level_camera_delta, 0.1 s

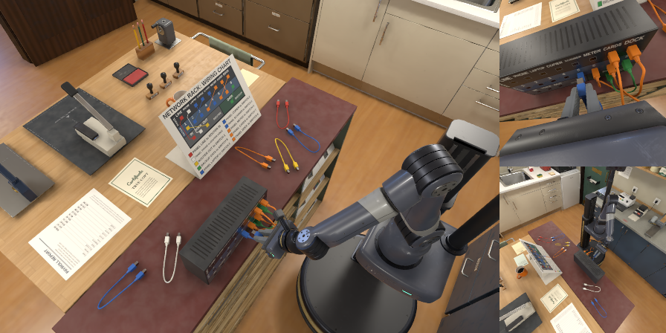R 38 1008 444, -59 70 40, 56 -1 83, 15. Base. Camera 2005, 0 82 58, 100 0 0

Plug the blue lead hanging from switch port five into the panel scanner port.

R488501508500500500485 B500500500
